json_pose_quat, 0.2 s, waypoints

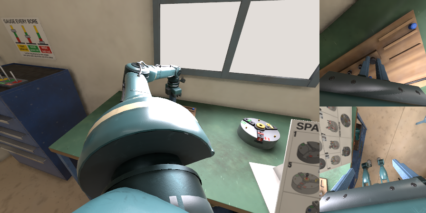R 475 -74 332, 0 0 -100, 0 -100 0, 110. L 248 751 51, 1 0 -100, 29 -96 0, 17. Base. Head 80 34. Camera 45 87 487, 15 82 -56, 98 -18 0
{"right": {"position": [0.475, -0.074, 0.332], "rotation": [0.000, -1.000, 0.000, 0.000], "gripper": 0.110}, "left": {"position": [0.248, 0.751, 0.051], "rotation": [0.002, -0.989, -0.145, -0.006], "gripper": 0.017}, "base": [0.000, 0.000, 0.000], "head": [1.391, 0.590]}

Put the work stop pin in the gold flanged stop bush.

{"left": {"position": [0.249, 0.751, 0.068], "gripper": 0.009}, "head": [1.389, 0.590]}
